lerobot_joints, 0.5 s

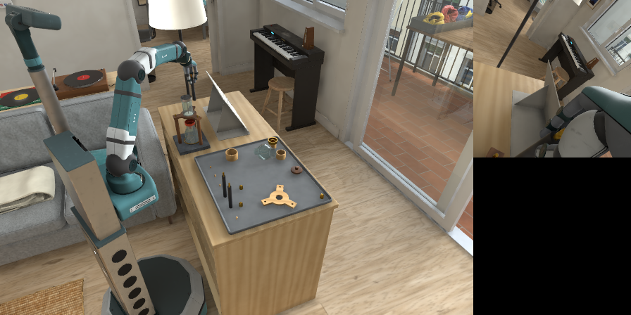R joints -28 26 76 42 0, 627 314 359, 0 0 -100, 88 47 0, 7, tips 15 33 124, 21 56 126, 3 55 125. Torso joints 627. Base. Camera -251 -1056 1094, 51 60 -62, 74 -67 -4
{"j1.pos": -27.7, "j2.pos": 25.5, "j3.pos": 75.8, "j4.pos": 41.9, "j5.pos": -0.3, "grip.pos": 8, "thumb_x.pos": 14.8, "thumb_y.pos": 33.3, "thumb_z.pos": 124.2, "index_x.pos": 21.0, "index_y.pos": 56.3, "index_z.pos": 126.4, "middle_x.pos": 3.3, "middle_y.pos": 54.9, "middle_z.pos": 124.9, "t1.pos": 626.6, "forward.pos": 0.0, "left.pos": 0.0, "turn_left.pos": 0.0}

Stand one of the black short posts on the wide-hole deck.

{"j1.pos": -29.5, "j2.pos": 26.5, "j3.pos": 78.1, "j4.pos": 38.4, "j5.pos": 0.2, "grip.pos": 0, "thumb_x.pos": 17.7, "thumb_y.pos": 52.0, "thumb_z.pos": 117.5, "index_x.pos": 19.8, "index_y.pos": 40.8, "index_z.pos": 120.1, "middle_x.pos": 4.5, "middle_y.pos": 50.1, "middle_z.pos": 122.9, "t1.pos": 626.6, "forward.pos": 0.0, "left.pos": 0.0, "turn_left.pos": 0.0}
